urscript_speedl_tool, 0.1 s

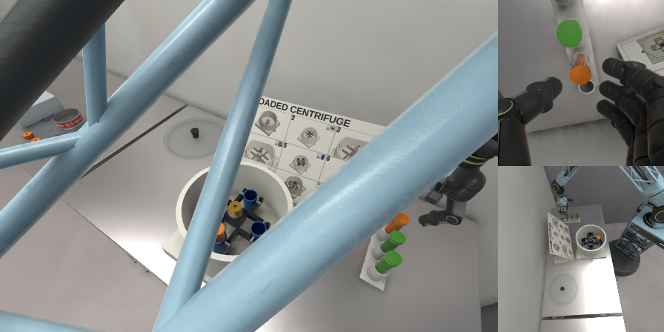R 400 479 303, -1 100 0, -65 -1 76, 46, tips 0 -36 176, 30 34 178, 0 34 178, -30 34 178. Camera 640, 1 74 68, 100 -1 0

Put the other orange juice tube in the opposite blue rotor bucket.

speedl(in_tool([0.001, -0.008, 0.057, 0.00, 0.00, 0.00]), a=5)
rq_move(178)
set_thumb([0.000, 0.000, 0.000])
set_index([0.000, 0.000, 0.000])
set_middle([0.000, 0.000, 0.000])
set_ring([0.000, 0.000, 0.000])
